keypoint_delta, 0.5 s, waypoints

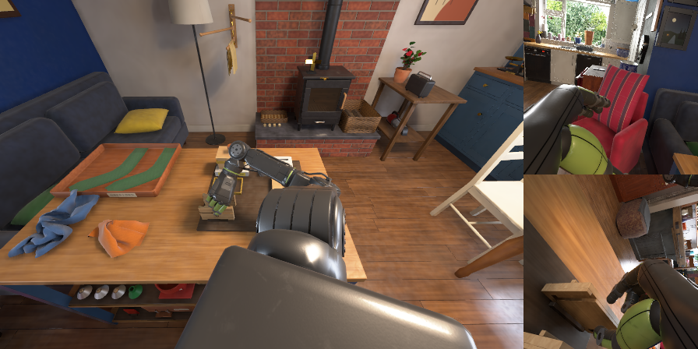R -162 557 417, -51 86 2, -4 0 -100, 18, tips 15 24 124, 15 70 125, 6 44 74, -10 40 66, -22 39 60. L -514 304 -143, -54 56 63, 84 37 39, 96, tips 15 12 123, 21 -106 124, 4 -106 125, -13 -107 122, -28 -104 102. Base. Head -71 43. Camera 642, 0 68 73, 100 0 0

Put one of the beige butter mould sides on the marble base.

R500500500500499490501499510t500507500i500493500m500500500r500500500l500500500 L500500500500500500500500500 B500500500
